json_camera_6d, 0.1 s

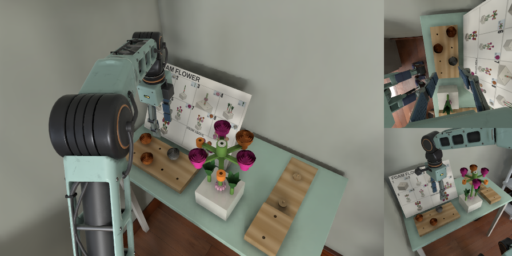R -97 -15 860, 4 68 73, 41 -68 61, 64. Base. Camera 842, -6 -68 -73
{"arm": {"position": [-0.097, -0.015, 0.860], "rotation": [-0.910, -0.277, 0.310, 0.413, -0.678, 0.608], "gripper": 0.064}, "base": [0.000, 0.000, 0.000]}

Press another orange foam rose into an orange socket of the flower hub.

{"arm": {"position": [-0.138, 0.013, 0.898], "rotation": [-0.927, -0.244, 0.286, 0.373, -0.695, 0.615], "gripper": 0.064}, "base": [0.000, 0.000, 0.000]}
